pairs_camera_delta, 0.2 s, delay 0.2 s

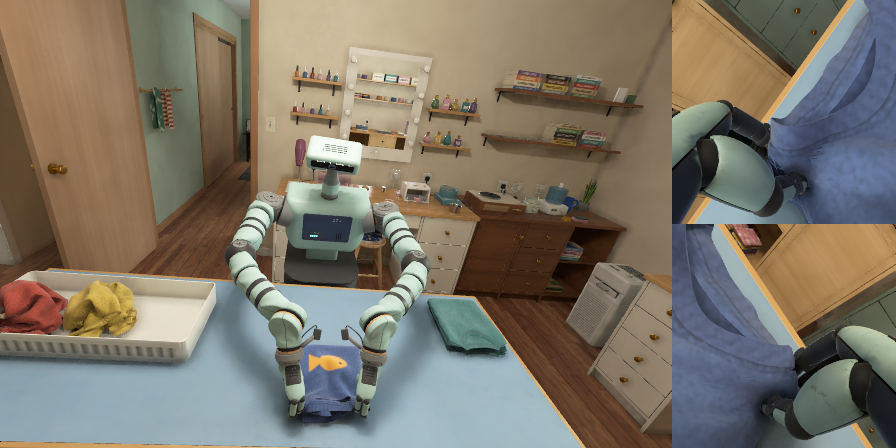R -99 431 717, -14 87 48, 26 50 -82, 1, tips 14 34 103, 18 49 105, 2 46 104. L 58 441 736, -10 87 49, 14 -47 87, 3, tips 14 -33 103, 18 -49 105, 5 -49 104. Base. Camera 1514, 11 -91 -41

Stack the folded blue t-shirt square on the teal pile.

R: position x=+3 y=-33 z=+0 rotation rx=+0.0 ry=-0.1 rz=-0.1 grip=-1 thumb thumb_x=+5 thumb_y=+34 thumb_z=-22 index index_x=-2 index_y=-27 index_z=-14 middle middle_x=+2 middle_y=-10 middle_z=-6 | L: position x=+2 y=-34 z=-1 rotation rx=+0.1 ry=+0.0 rz=+0.1 grip=-3 thumb thumb_x=+5 thumb_y=-35 thumb_z=-22 index index_x=-2 index_y=+26 index_z=-14 middle middle_x=-1 middle_y=+14 middle_z=-6
